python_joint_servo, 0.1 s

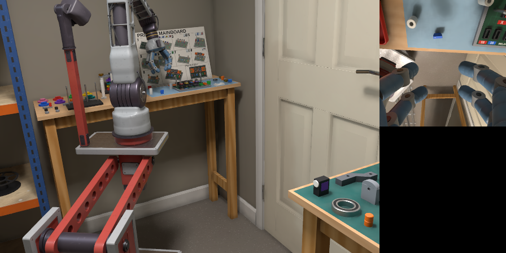R joints 0 -1 120 -15 70 55, 666 -59 980, -14 -25 -96, 67 -73 9, 51, tips 19 -39 147, 18 29 147, -18 30 147, -18 -29 147. Torso joints 263. Base. Camera -1072 -509 1272, 93 18 -32, 17 -98 -6
arm.servo_j([-0.008, -0.010, 2.087, -0.263, 1.227, 0.958])
arm.gripper.move(0.051)
arm.move_thumb(0.019, -0.039, 0.147)
arm.move_index(0.018, 0.029, 0.147)
arm.move_middle(-0.018, 0.030, 0.147)
arm.move_ring(-0.018, -0.029, 0.147)
torso.move(0.263)
base.move(0.000, 0.000, 0.000)

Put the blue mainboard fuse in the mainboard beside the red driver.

arm.servo_j([-0.009, 0.000, 2.106, -0.266, 1.198, 0.967])
arm.gripper.move(0.039)
arm.move_thumb(0.019, -0.029, 0.147)
arm.move_index(0.018, 0.024, 0.147)
arm.move_middle(-0.018, 0.025, 0.147)
arm.move_ring(-0.018, -0.025, 0.147)
